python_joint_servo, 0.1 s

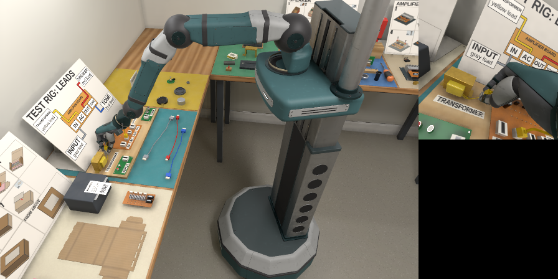R joints 9 82 70 -16 23, 742 -79 843, 19 20 -96, 89 -45 8, 2, tips 13 35 124, 16 58 126, 7 45 62. Torso joints 830. Base. Camera 425 836 1711, -9 -72 -69, -99 14 -2
arm.servo_j([0.154, 1.432, 1.214, -0.271, 0.393])
arm.gripper.move(0.002)
arm.move_thumb(0.013, 0.035, 0.124)
arm.move_index(0.016, 0.058, 0.126)
arm.move_middle(0.007, 0.045, 0.062)
torso.move(0.830)
base.move(0.000, 0.000, 0.000)

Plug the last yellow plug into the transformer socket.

arm.servo_j([0.150, 1.446, 1.198, -0.268, 0.397])
arm.gripper.move(0.000)
arm.move_thumb(0.016, 0.044, 0.121)
arm.move_index(0.018, 0.046, 0.122)
